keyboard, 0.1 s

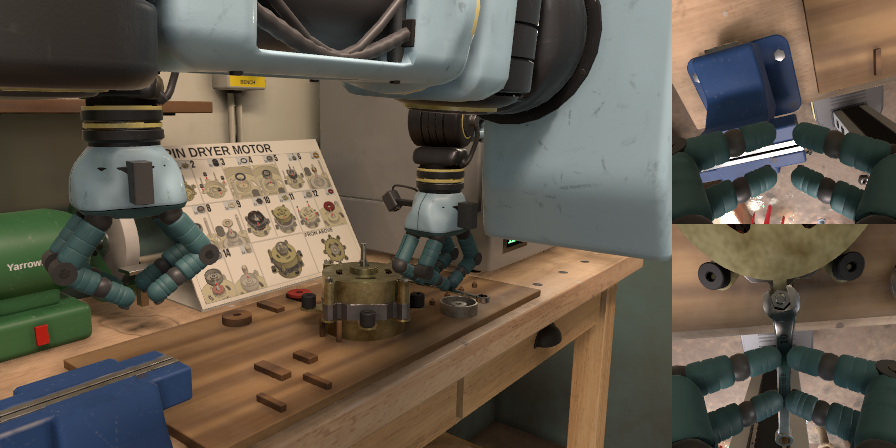R 129 227 749, -1 100 0, 73 0 69, 3, tips 19 -9 109, 19 10 109, -19 9 109, -19 -9 109. L -164 155 470, 0 100 0, 84 0 54, 10, tips 19 13 109, 19 -13 109, -19 -13 109, -19 13 109. Base. Camera 318, 0 18 98, 100 0 0

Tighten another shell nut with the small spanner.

R> a1 r1 x3 L> x1
